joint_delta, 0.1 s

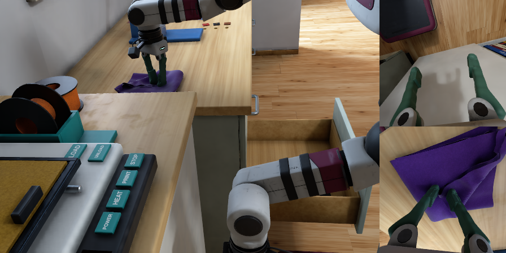R joints 51 18 34 19 -86 125, 552 -332 780, -2 2 -100, 80 -60 -3, 19. L joints -7 -10 79 -11 -73 0, 284 212 592, 0 0 -100, 0 100 0, 100. Torso joints 742. Camera 276 648 1239, 17 -83 -53, -99 -14 -9

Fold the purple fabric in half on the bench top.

R513502470501515493490
